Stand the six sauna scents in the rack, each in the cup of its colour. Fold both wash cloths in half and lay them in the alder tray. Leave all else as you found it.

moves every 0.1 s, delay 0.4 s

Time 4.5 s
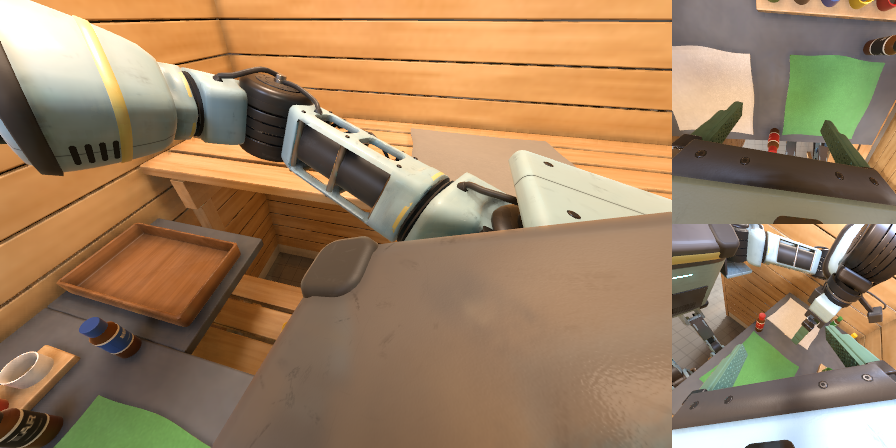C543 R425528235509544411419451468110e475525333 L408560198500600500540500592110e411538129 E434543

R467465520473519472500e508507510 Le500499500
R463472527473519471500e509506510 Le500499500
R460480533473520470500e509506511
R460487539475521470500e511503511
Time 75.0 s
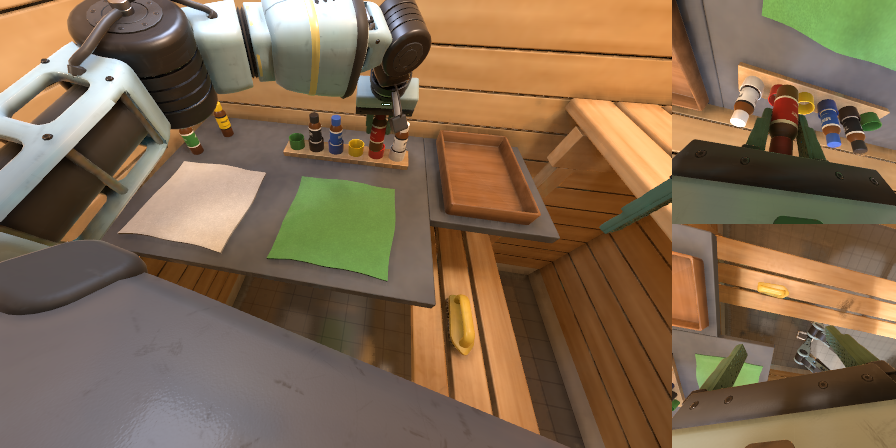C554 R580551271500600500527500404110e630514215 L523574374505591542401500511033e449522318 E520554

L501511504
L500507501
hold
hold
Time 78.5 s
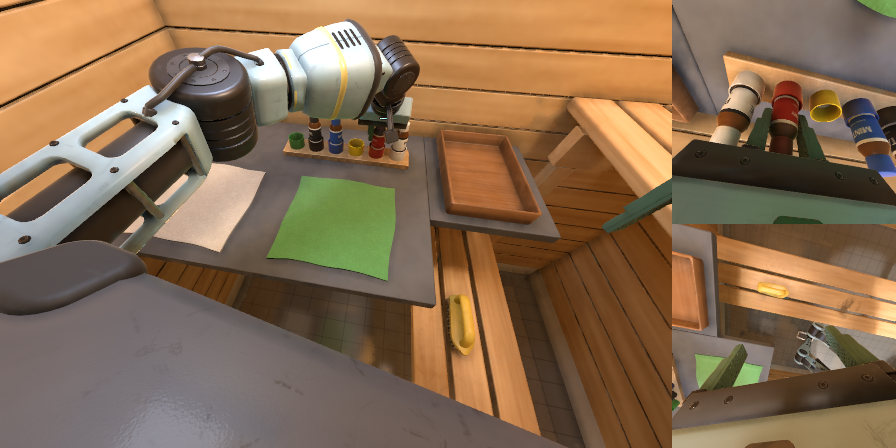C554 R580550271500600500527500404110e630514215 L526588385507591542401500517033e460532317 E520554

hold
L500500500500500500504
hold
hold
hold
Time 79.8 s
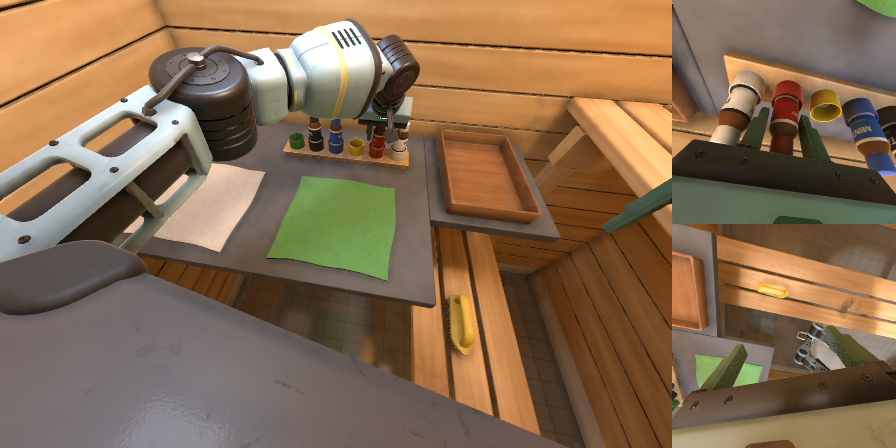C554 R580550271500600500527500404110e630514215 L526587385507591542401500517041e460532317 E520554

L499475497
L499479497
L500485498
L500490499
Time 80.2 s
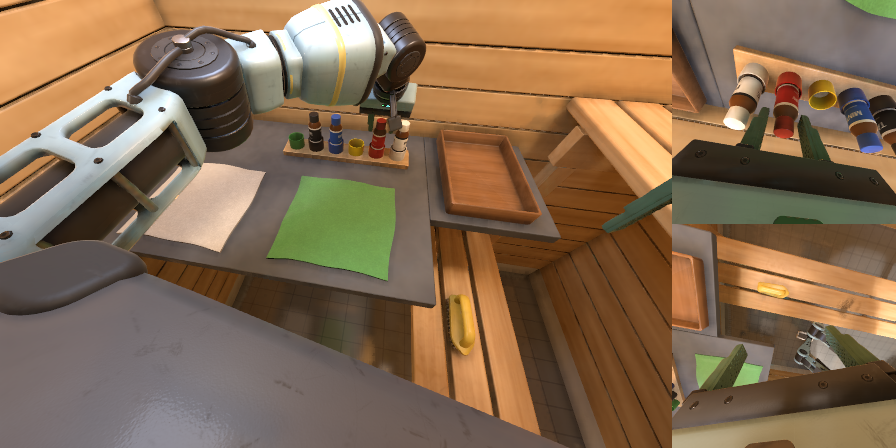C554 R580550271500600500527500404110e630514215 L526579384507591542401500517041e459529317 E520554

hold
hold
hold
hold
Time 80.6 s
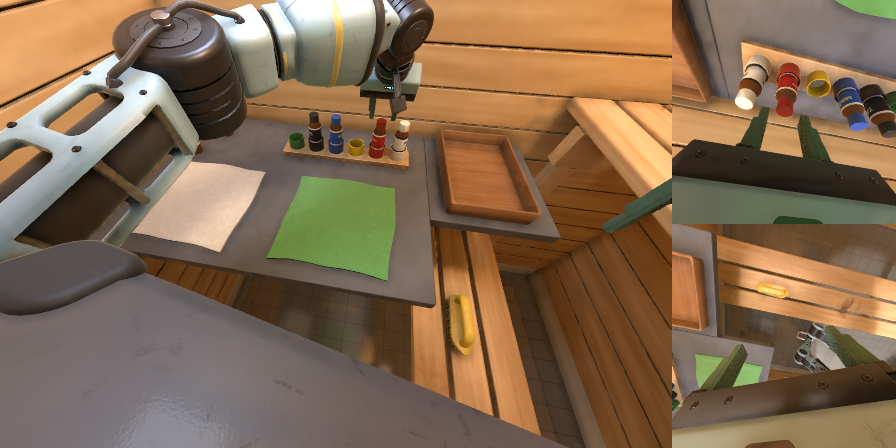C554 R580550271500600500527500404110e630514215 L526571383507591542401500517041e458524316 E520554

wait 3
L496501501500500500519
L491500502
L483500504500499499500e482495504
L475499506500498499500
L465499508500497500500
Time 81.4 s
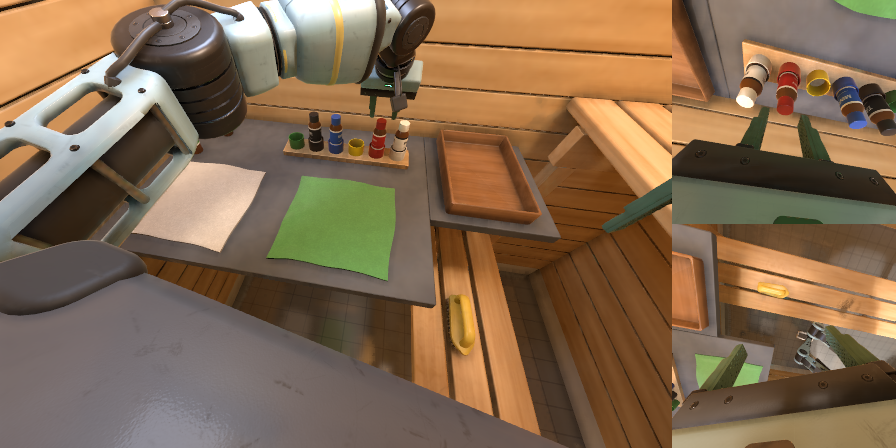C554 R580550271500600500527500404110e630514215 L526570383507591542401500517041e458524316 E520554

L458499509500497500500
L453498510500496500500
L451498510500496500500
L451498510500496500500e462496500
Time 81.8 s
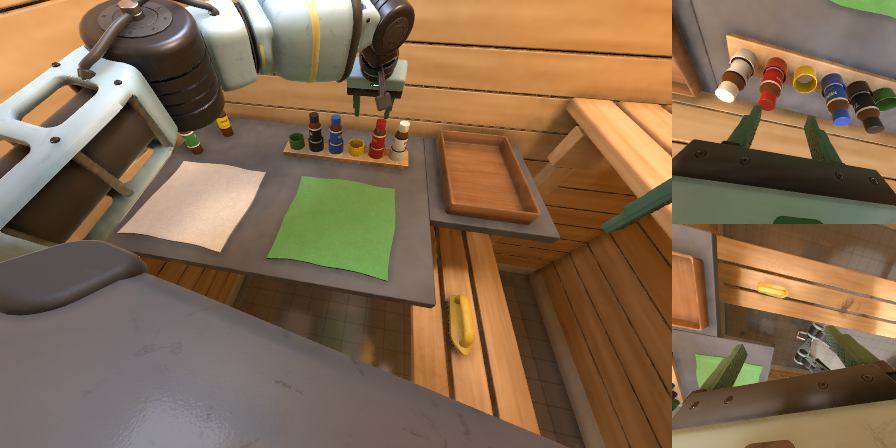C554 R580550271500600501527500404110e630514215 L515571386507590542401500515060e447523319 E520554

L450498510500496500500e463496498
L450497510500496500500e463498496
L450498511500496500500e467500496
L452497512500496500500
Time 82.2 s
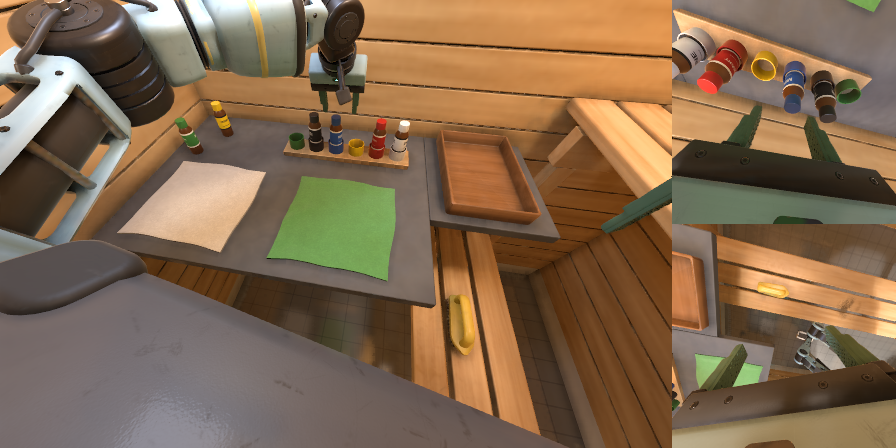C554 R580550271500600501527500404110e630514215 L494570390504590543400501509060e430522320 E520554

L452501512500496501500
L453498513501495500500
L452500513500495500500
L451501514500495500500e480501494
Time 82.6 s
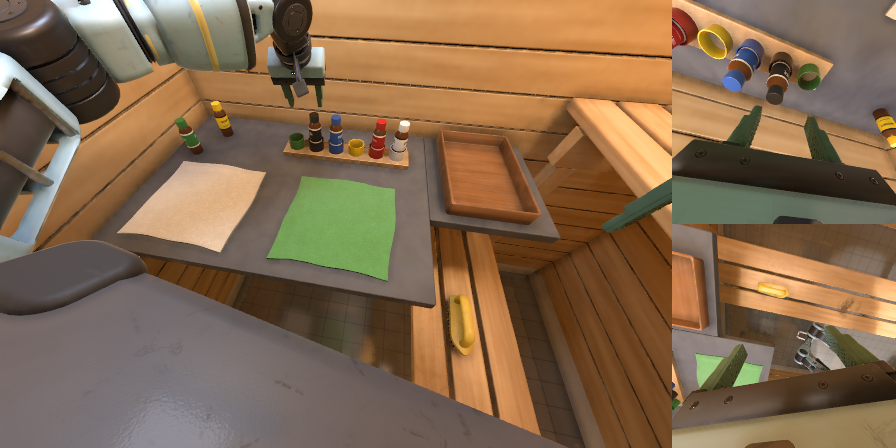C554 R580550271500600500527500404110e630514215 L473569394502590543400501503060e415521317 E520554

L451501515501495500500
L452501516501494500500
L451502516500493500500
L452503515500494500500
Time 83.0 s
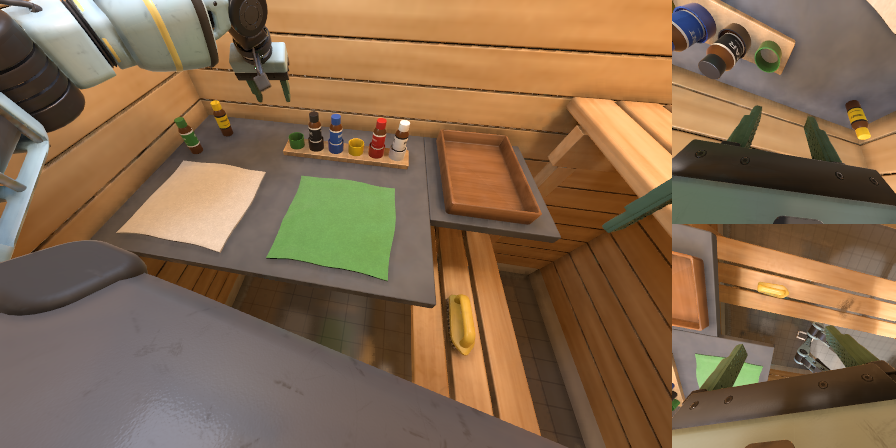C554 R580550271500600501527500404110e630514215 L452569400499590544400501496060e405523315 E520554

L452503515501494501500
L455504515501494501500e497503499
L460505515501495500500e501502501
L468509513501496500500
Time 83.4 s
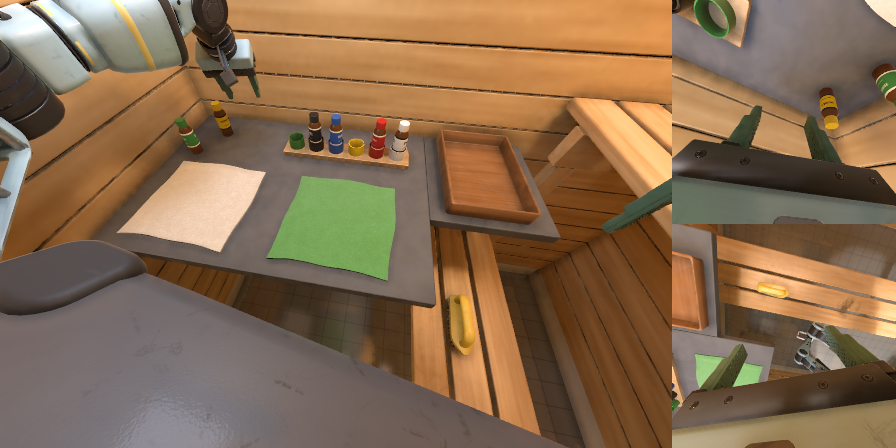C554 R580550271500600500527500404110e630514215 L434569406496590544401501488060e401524313 E520554

L477514510
L487513507
L494509504
L498505501
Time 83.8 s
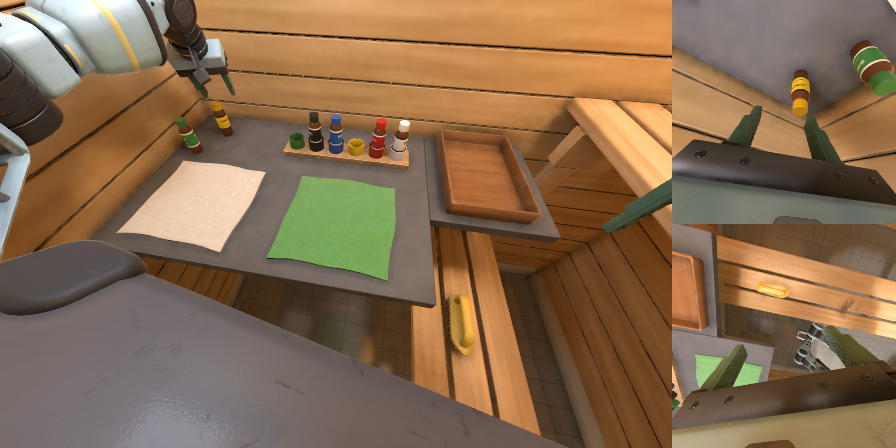C554 R580550271500600501527500404110e630514215 L413572412492589544402501480060e399527313 E520554

hold
L499500500
hold
hold
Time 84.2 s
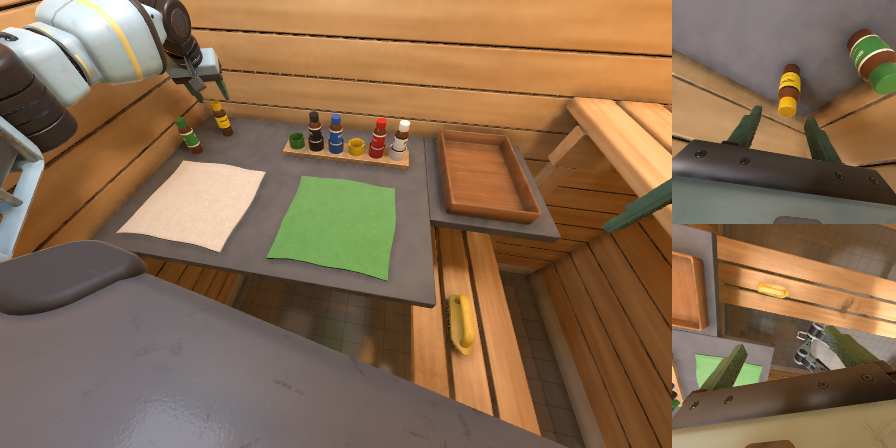C554 R580550271500600501527500404110e630514215 L410576414491589544402501479060e400529314 E520554

L500502501
L499505501500501500500
L499511502500502500500
L498516502500503500500
L498521502500503500500
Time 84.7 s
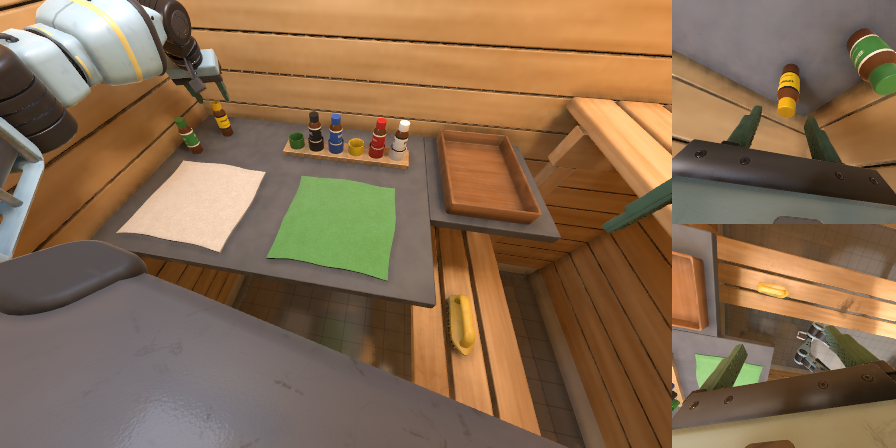C554 R580550271500600500527500404110e630514215 L410576414491589545402501479060e400529314 E520554

L499523502500502500500
L500523501
L500519500
L499513500
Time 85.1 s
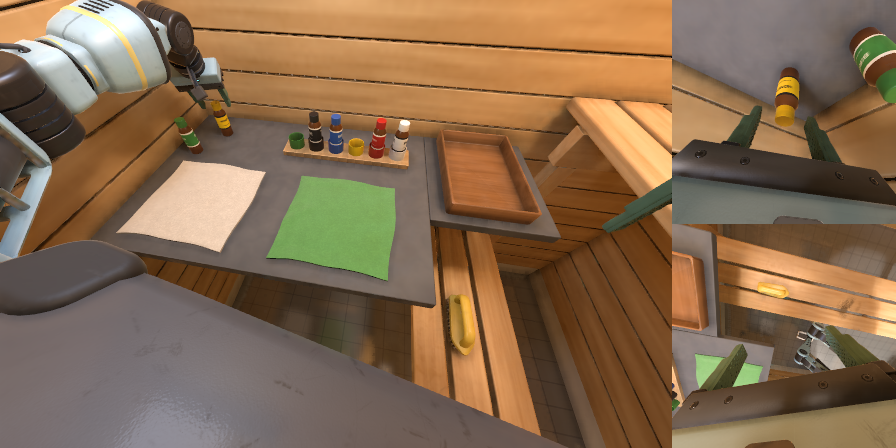C554 R580550271500600500527500404110e630514215 L409581415492589545402500482060e401531314 E520554

L500508500
hold
hold
L500500500
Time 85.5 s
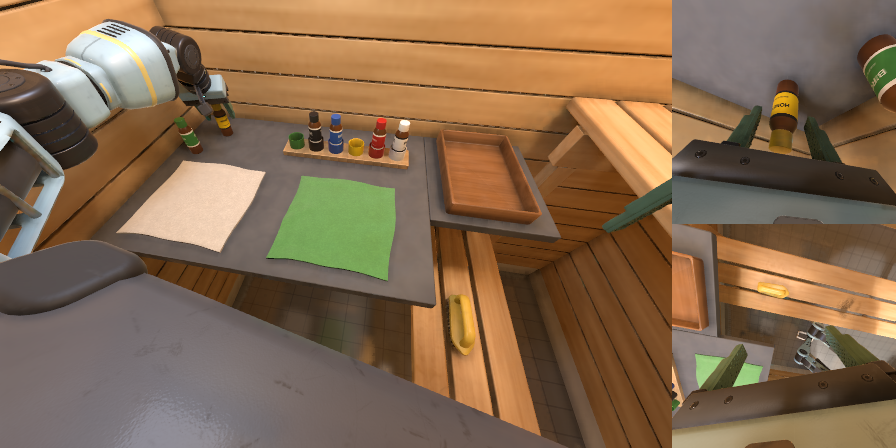C554 R580550271500600500527500404110e630514215 L409590415493589545401500484060e401536314 E520554

hold
L500500500500500500460
L500500500500500500460
L500500500500500500460
hold
L500500500500500500460
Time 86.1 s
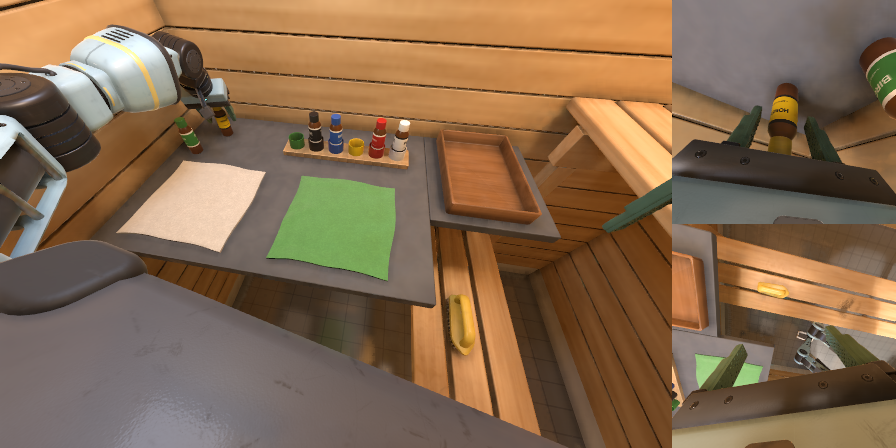C554 R580550271500600500527500404110e630514215 L409592415493589545401500484060e401537314 E520554

L500500500500500500460
L499500500500500500490
L499500500500500500490
L500500500500500500490
L500500500
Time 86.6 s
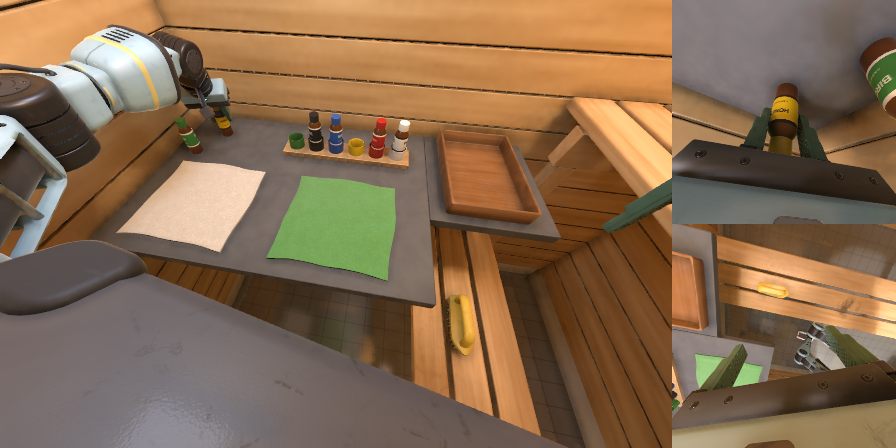C554 R580550271500600500527500404110e630514215 L409592415493589545401500484033e401537314 E520554

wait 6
L500498500
L500496500
L500491500
L500486500
L501480499e499487499
L502476497
L508477491500502500500
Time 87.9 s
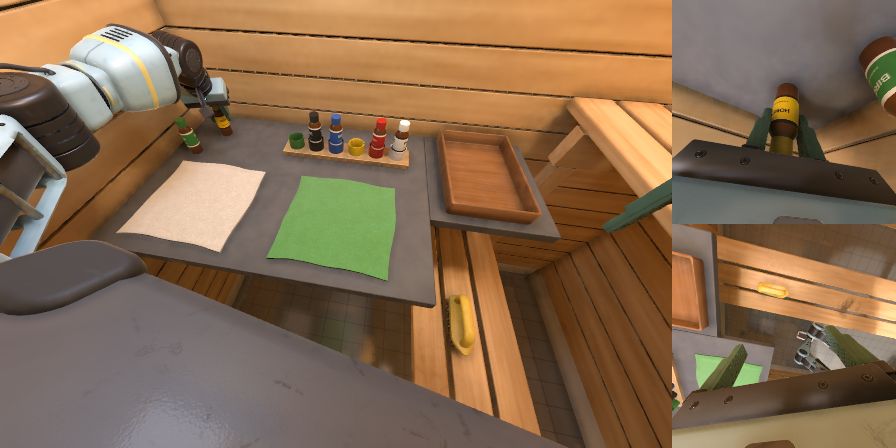C554 R580550271500600500527500404110e630514215 L409591415493589545401500484033e401536314 E520554

L516483484499505500500
L524487477500507500500
L530492471500508500500
L533494469500509500500
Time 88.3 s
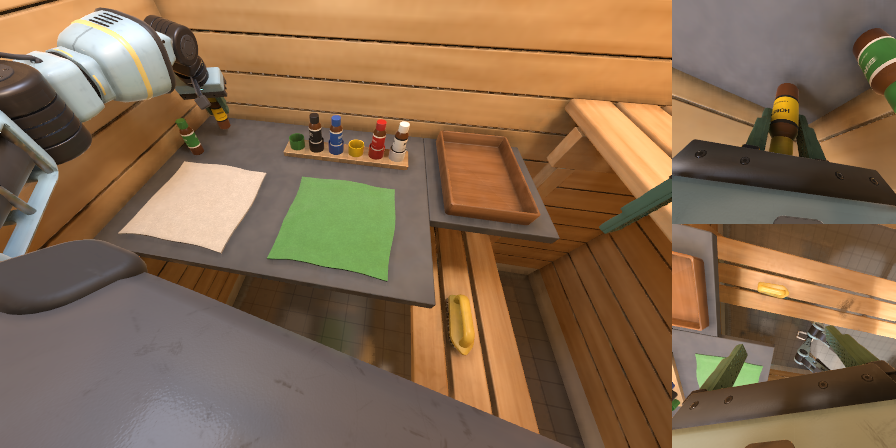C554 R580551272500600500527500404110e630515216 L410583415493589545401500484033e399532313 E520554

Re499500500 L535495469499509500500e486494491
L535495469499509500500e490493493
L535495469499508500500e492497494
L537495471500508499500e497496498
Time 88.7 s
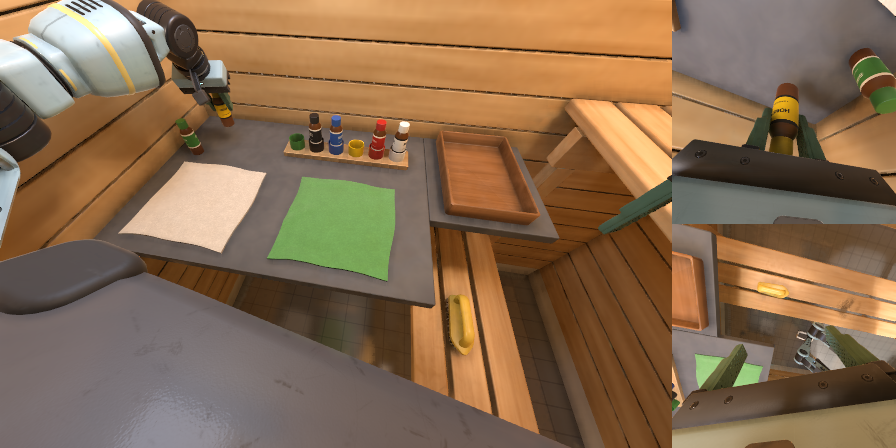C554 R580551272500600500527500404110e630515215 L419579406497589546400500493033e391530309 E520554

Re500503501 L538497473500507500500
L540496476500506500500e507495504
L541497478499505500500e511494506
L542495481500504500500e516493509
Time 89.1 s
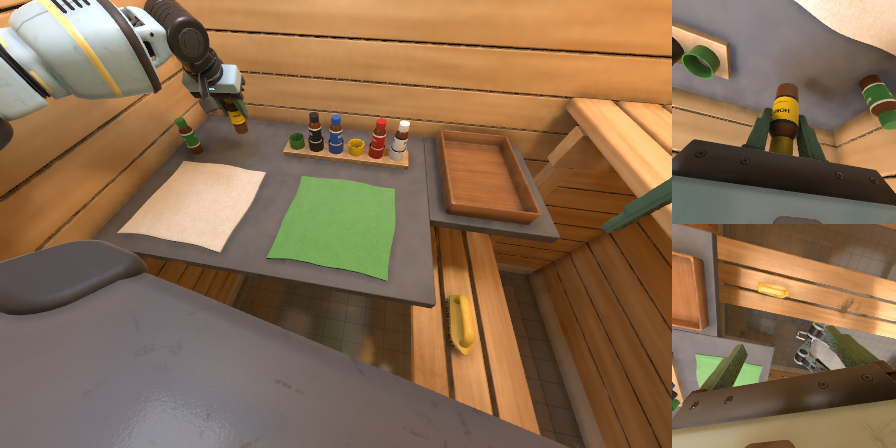C554 R580550271500600501527501404110e630514215 L434576393502589545400500505033e386528306 E520554

L542499483499503500500e520495511
L544498487
L544499490500501500500
L544500491
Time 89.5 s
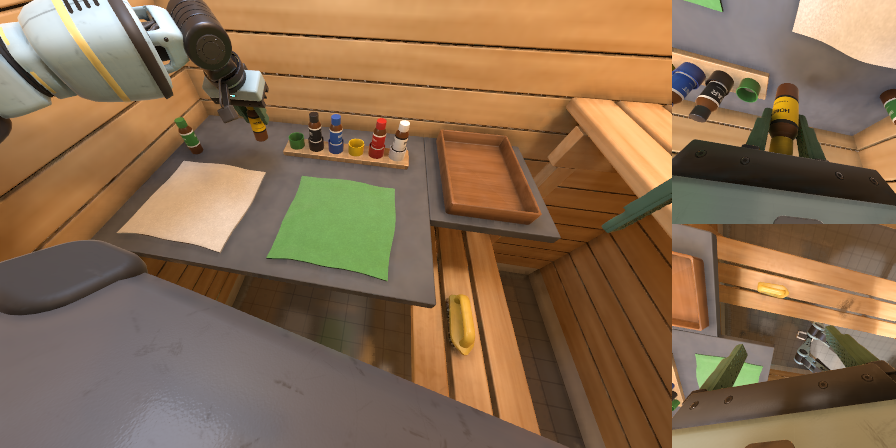C554 R580550271500600500527500404110e630514215 L453573381507589545401500515033e390525308 E520554

L544499490
L544499490e533494510
L545499491e536493509
L545499492e537496508
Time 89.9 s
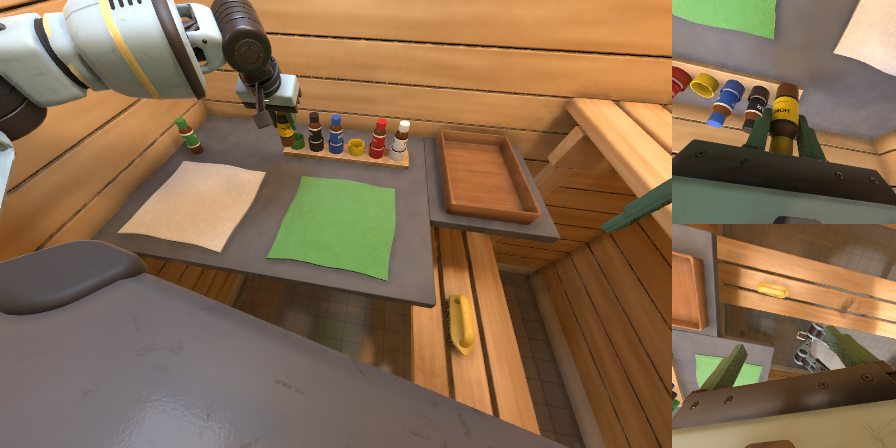C554 R580550271500600500527500404110e630514215 L469573376508589544402500517033e398524312 E520554

L545499495e540498507
L541501506e540501505
L535501517e541503504
Re500501500 L525500526
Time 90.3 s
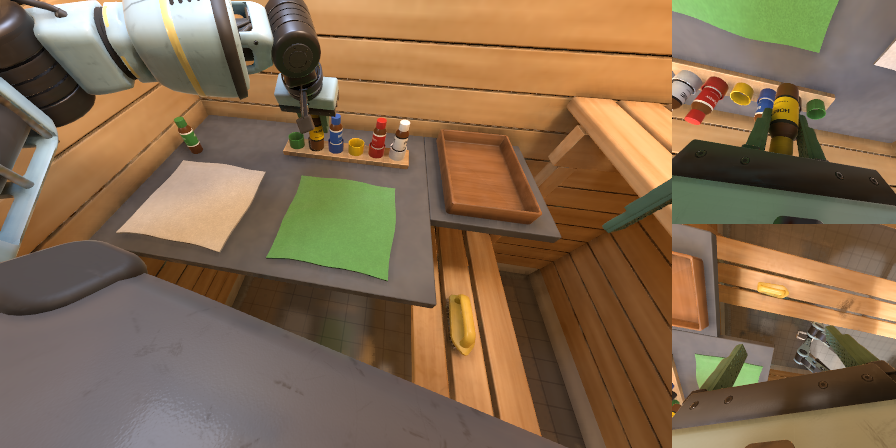C554 R580550271500600500527500404110e630514215 L488573372507589544402500517033e413521317 E520554

L516500530
L509506527e523507500
L507504523
L504510514
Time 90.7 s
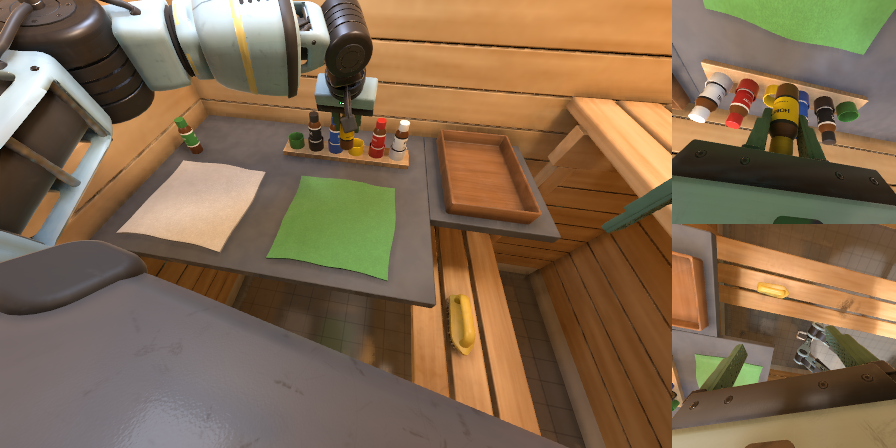C554 R580550271500600500527500404110e630514215 L506574375507589544402499517033e431522320 E520555

L501513507
L500509503
L499506501
hold
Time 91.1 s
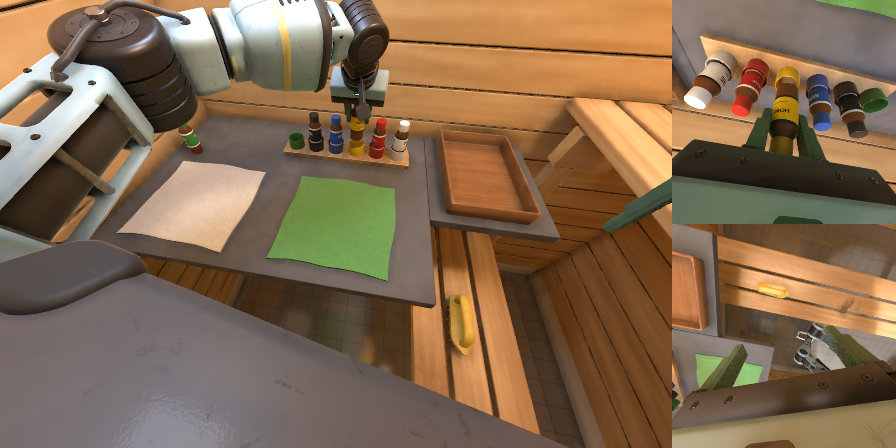C554 R580550271500600500527500404110e630514215 L511576387508589544402500517033e443526320 E520554

hold
hold
hold
hold
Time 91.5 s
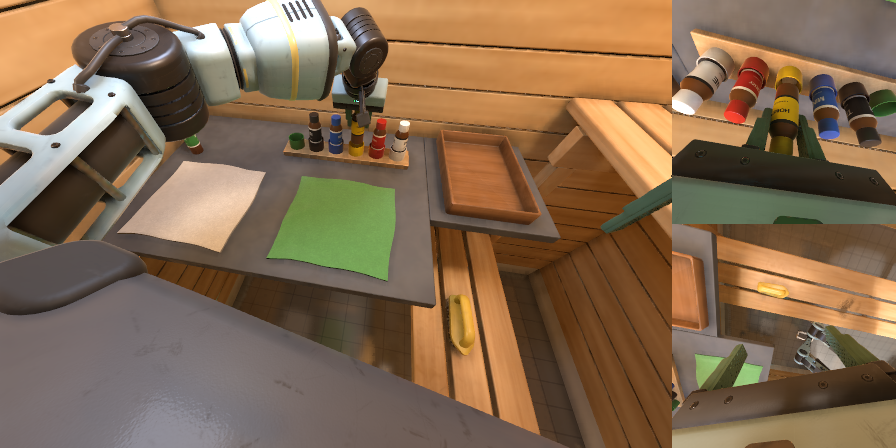C554 R580550271500600500527500404110e630514215 L512579388508589545402500518033e443528320 E520554

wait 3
L500501500
L500502500
L500504500
L500505500
L500505500
L500504500
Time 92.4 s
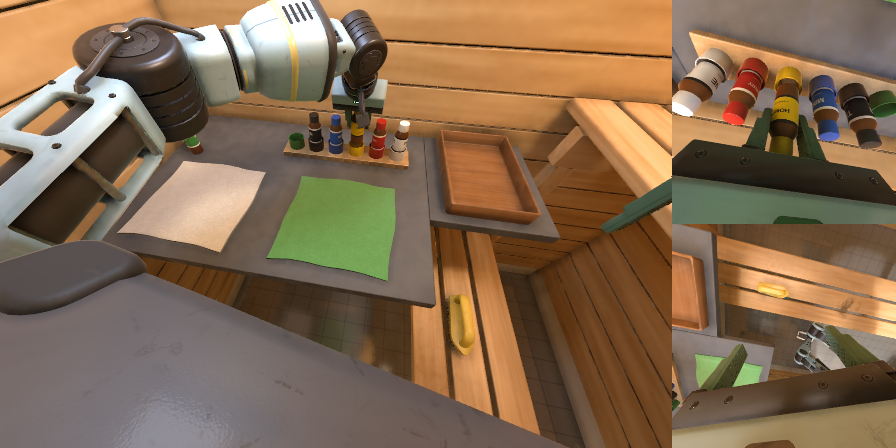C554 R580550271500600500527500404110e630514215 L511580388508589545402500518033e443528320 E520554

L500505500
L500505500
L500505500
L500505500
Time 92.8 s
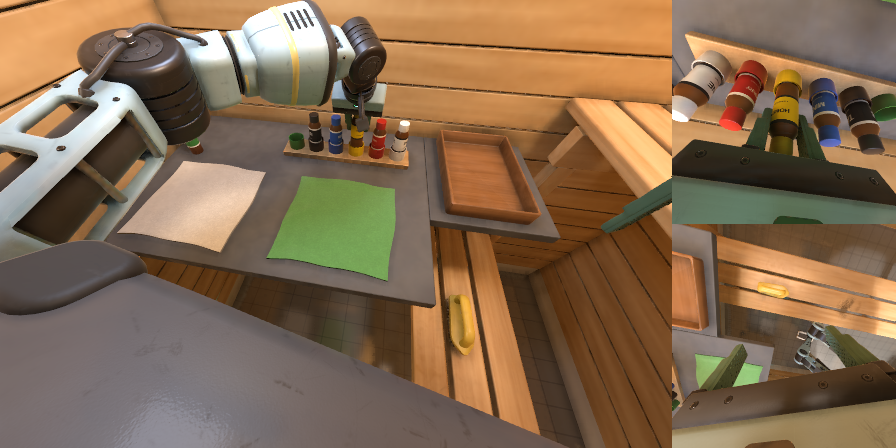C554 R580550271500600500527500404110e630514215 L511582388508589545402500518033e443529320 E520554

L500505500
L500504500
L500504500
L500505500
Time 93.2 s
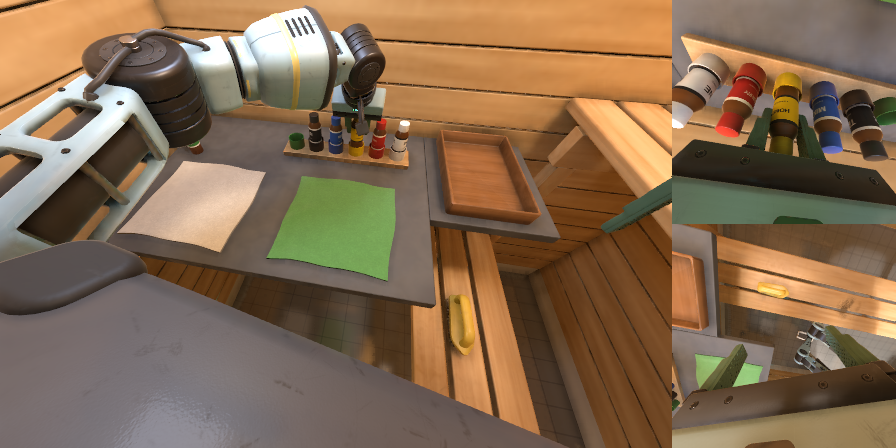C554 R580550271500600500527500404110e630514215 L511584388508589545402500518033e443530320 E520554

L500505500
L501504500
L501503500
L500502500
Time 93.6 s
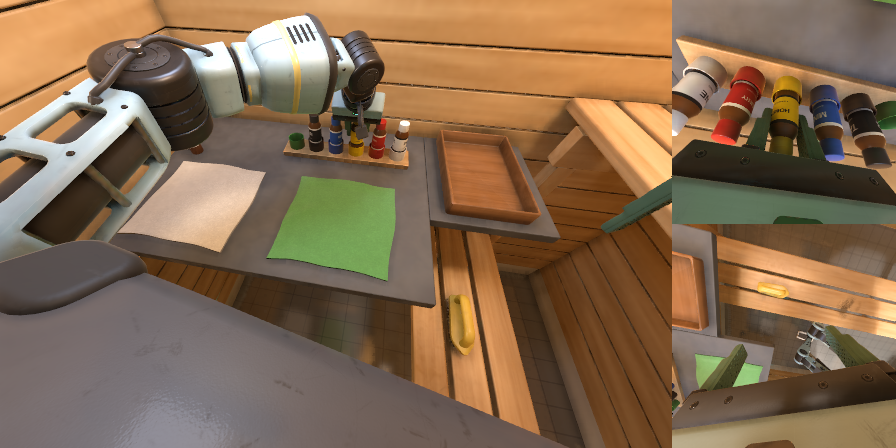C554 R580550271500600500527500404110e630514215 L511586388508589545402500518033e443531320 E520554

hold
hold
hold
L500500500500500500514
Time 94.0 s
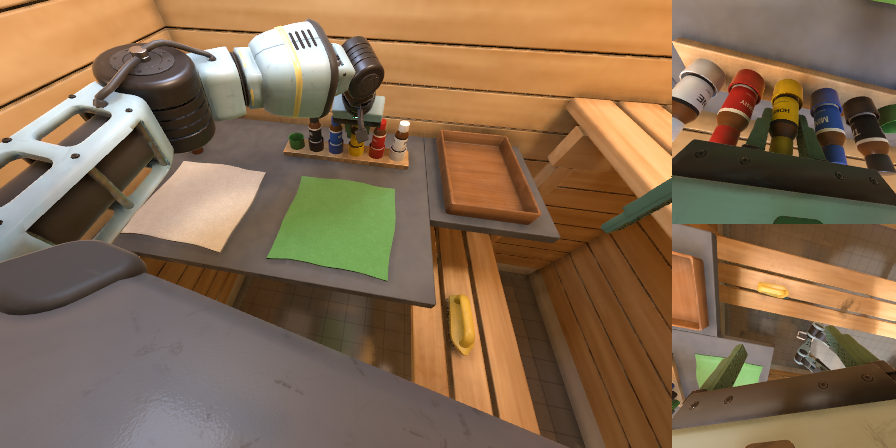C554 R580550271500600500527500404110e630514215 L512588388508589545402500518033e444532320 E520554

L500500500500500500508
hold
hold
hold
hold
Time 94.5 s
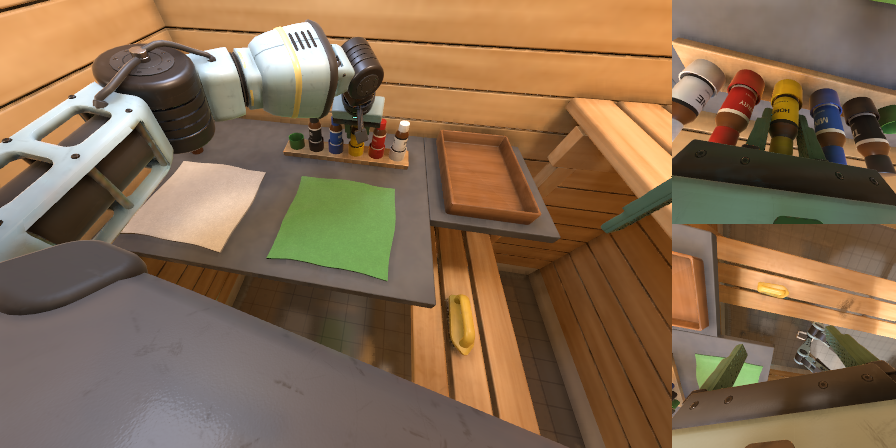C554 R580550271500600500527500404110e630514215 L512588388508589545402500518037e443532320 E520554

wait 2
L500498499
L500494499
L499487498
L499481498
L499476497e498484499
L500474496
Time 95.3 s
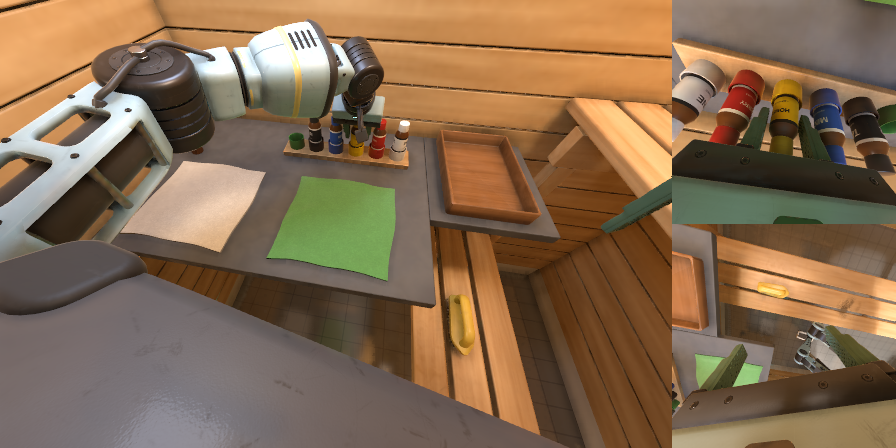C554 R580550271500600500527500404110e630514215 L512587388508589545402500518041e443532320 E520554

L500475497
L499478498
L499484498
L500491498
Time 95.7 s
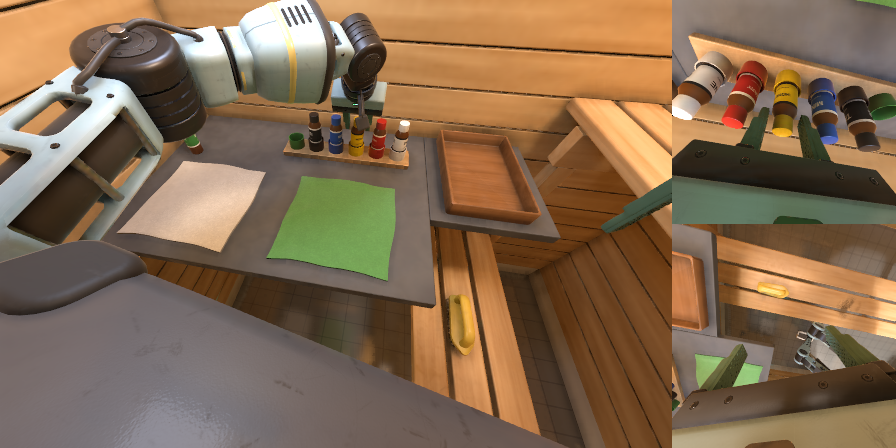C554 R580550271500600500527500404110e630514215 L511579387508589545402500518041e442528320 E520554

hold
L500499500
hold
hold
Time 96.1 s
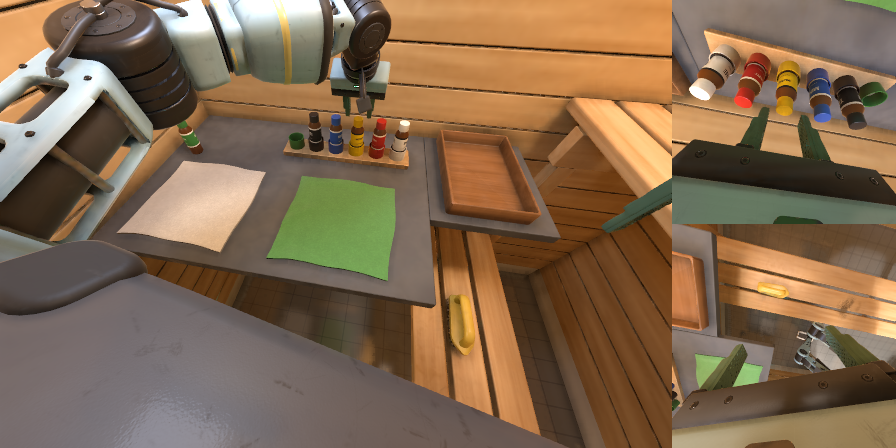C554 R580550271500600501527500404110e630514215 L511571386508589545402500518041e442523319 E520554

L499500500500499500519
L497500500499497499500
L494500499498493499500
L490500499498490499500
L487499498497487498500
L485499497496484498500
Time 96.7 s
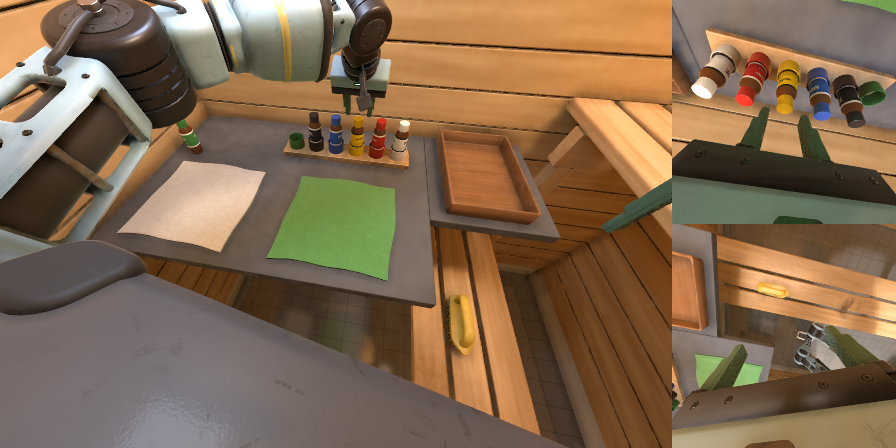C554 R580550271500600500527500404110e630514215 L511570386508589545401500517042e442523319 E520554

L484500496496482498500
L483501496496482498500
L483500496496482498500e496496500
L483500496496482498500e495495499
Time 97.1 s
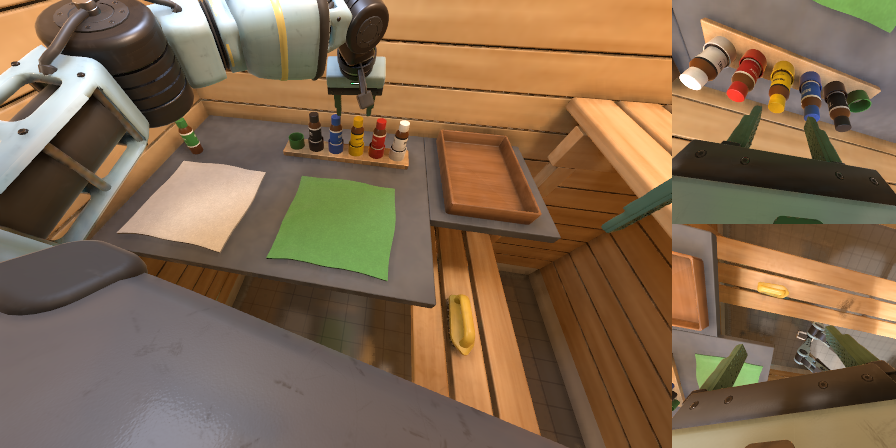C554 R580550271500600500527500404110e630514215 L506570385503591542400503500060e440522319 E520554

L483499497496482498500
L483501497496482498500
L485498497496482497500
L484499496495481498500
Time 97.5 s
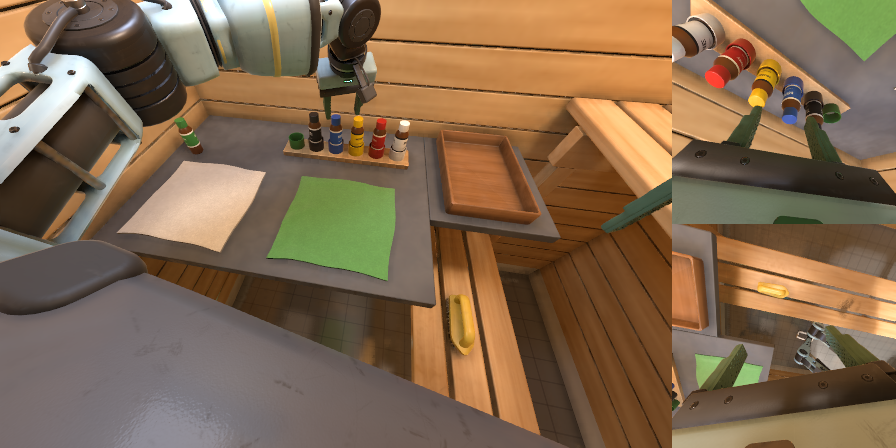C554 R580551271500600500527500404110e630514215 L500570383496593537403505476060e438522319 E520554

L483500496495481498500
L484500496496482498500
L483500496496482498500
L484499495496482498500
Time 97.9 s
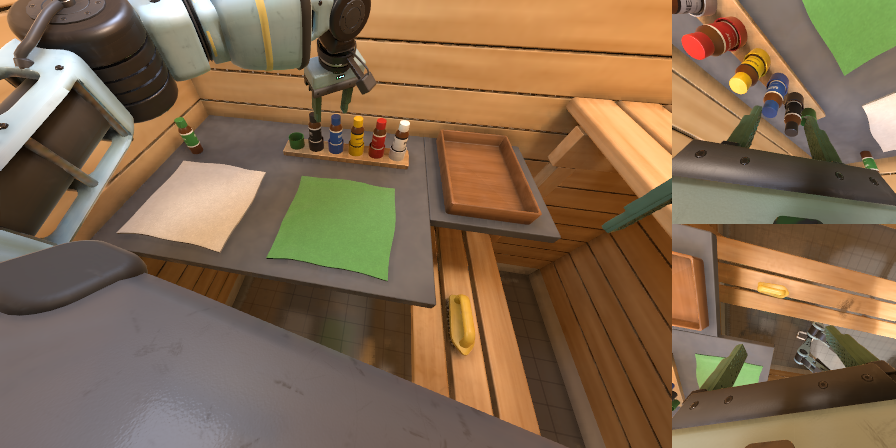C554 R580550271500600501527500404110e630514215 L493570382491595530413507451060e436521319 E520554

L484499496496482497500
L484500497497481497500e492498500
L484500497497481498500e492497499
L485500498497482498500
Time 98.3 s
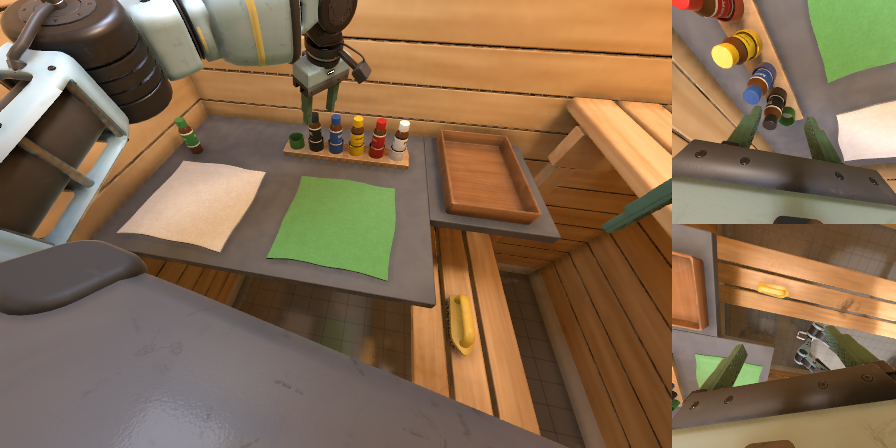C554 R580550271500600501527500404110e630514215 L485569380487597520430505428060e434521319 E520554

L485499499498482497500
L485501499498482497500
L486500500499481496500
L487500501500481496500
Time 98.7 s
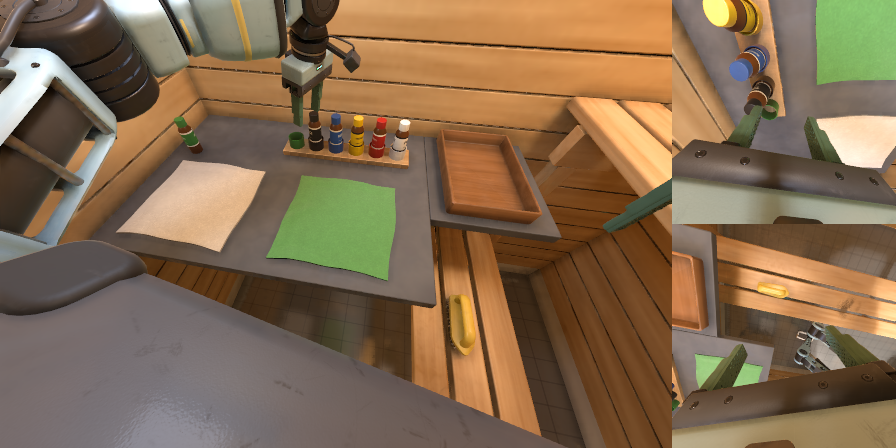C554 R580550271500600500527500404110e630514215 L479569378486598511453504412060e430521319 E520555

L487500501501481497500
L488500501501482497500
L487501502501482497500
L487501503501481497500e488498497
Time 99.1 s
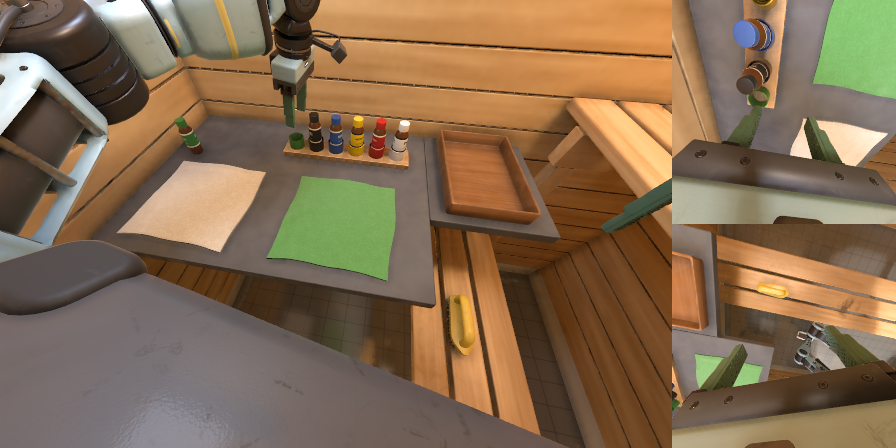C554 R580550271500600500527500404110e630514215 L472569378489599505479503402060e426522319 E520554

L487501503501481497500
L488500503501482496500
L488500503502482496500
L487501503502482497500
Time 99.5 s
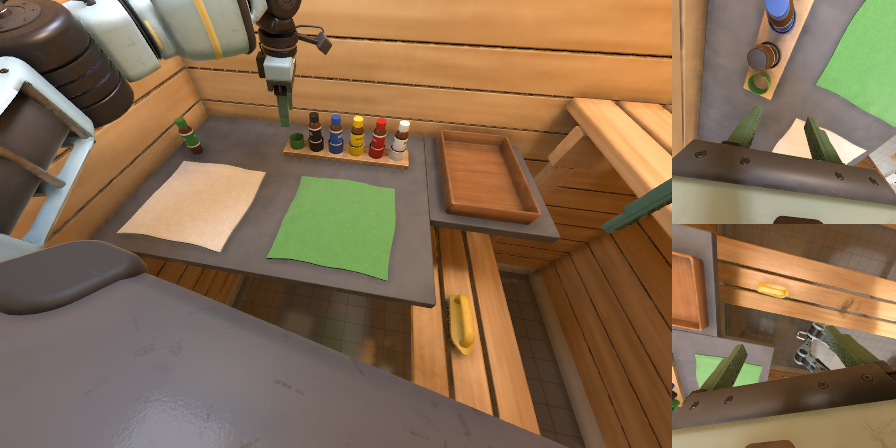C554 R580550271500600501527500404110e630514215 L467569379492600504507505400060e420523319 E520554

L487500503502481497500
L488500503501481497500
L488500503501481496500
L488501503502482496500
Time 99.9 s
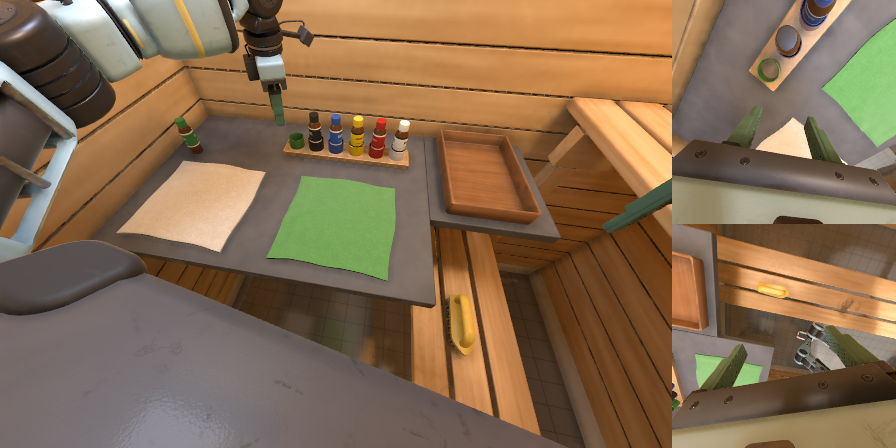C554 R580550271500600501527500404110e630514215 L461570380497600505538506408060e413523317 E520554

L487501503502482497500e488498496
L487500503501482497500
L487499504501481497500
L487500503502481497500
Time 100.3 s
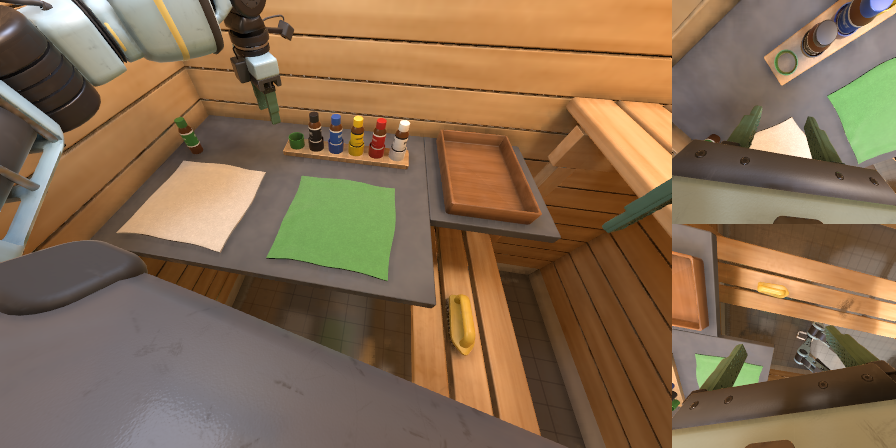C554 R580550271500600501527500404110e630514215 L456570381500600506560505420060e410524316 E520554

L485501503502482497500
L484500504502482498500
L484500504502481498500
L483500504503481499500
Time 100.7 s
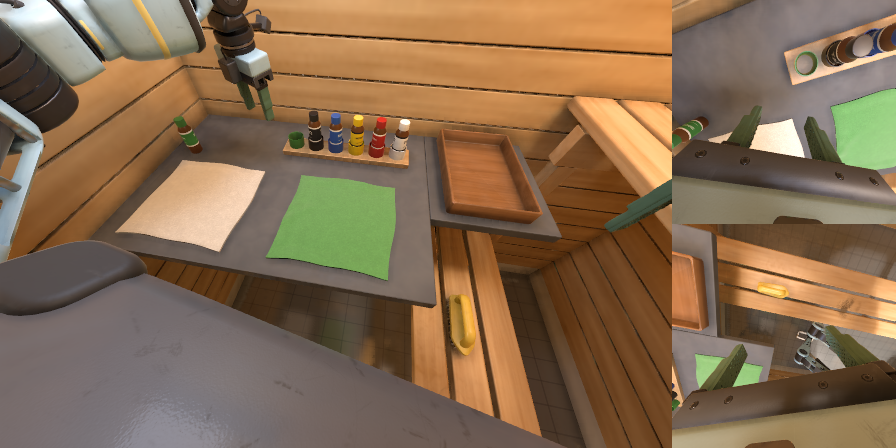C554 R580549271500600501527500404110e630514215 L450569382502600509582504442060e404523314 E520554

L481501504503482499500
L481501504503482499500e490498496
L480501504503481500500e491496495
L479501505503481501500
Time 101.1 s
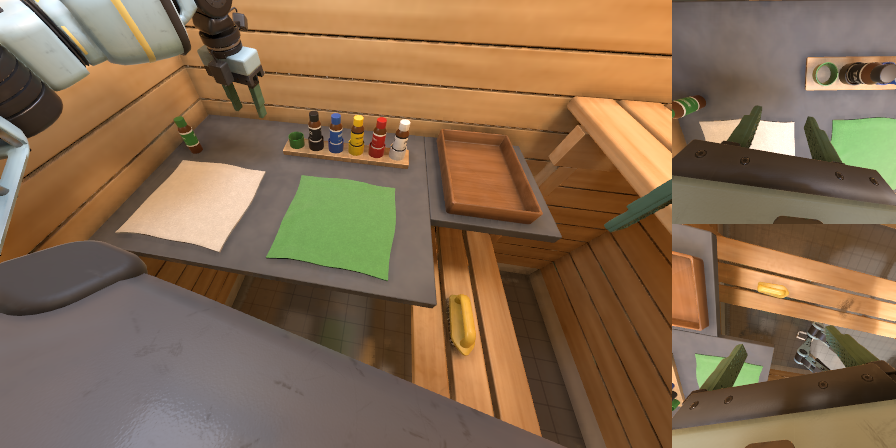C554 R580549271500600501527500404110e630514215 L444569383503599513593502464060e400524313 E520554

L478502504502482501500
L477499504503482501500
L477501504503481501500
L477501504503481501500
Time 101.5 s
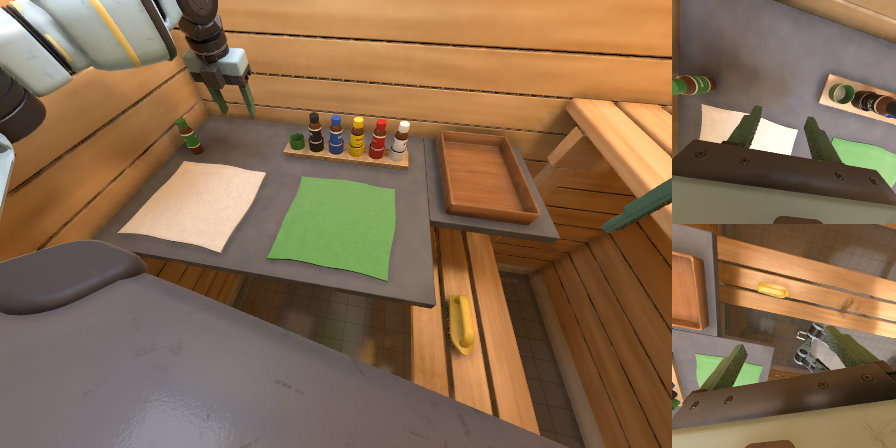C554 R580550271500600501527501404110e630514215 L436570385499598518600502491060e395524311 E520554

L477501504503481501500
L478501504503482501500
L477500504503482501500
L477500504503482501500
